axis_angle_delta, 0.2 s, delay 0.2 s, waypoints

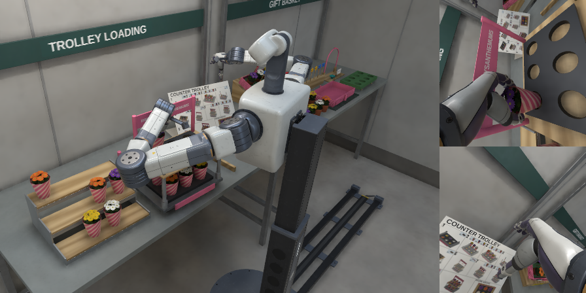R 579 -480 425, 37 -21 -91, 78 -45 43, 96, tips 15 -12 123, 21 106 124, 4 106 125, -13 107 122, -28 104 102. L 500 114 319, 40 15 -91, -34 94 0, 62, tips 15 -7 124, 24 -83 125, 6 -85 125, -10 -43 56, -22 -42 51. Base. Camera -404 1156 1132, 42 -74 -53, -85 -52 6

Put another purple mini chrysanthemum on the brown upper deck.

right position: 0.0 0.0 0.0
left position: 0.0 0.0 -1.0; gripper: 4.8; thumb: 0.0 -1.5 -0.1; index: -0.1 0.7 0.0; middle: 0.0 0.8 -0.1; ring: 0.0 0.0 0.0; little: 0.0 0.0 0.0
base: 0.0 -0.1 0.0
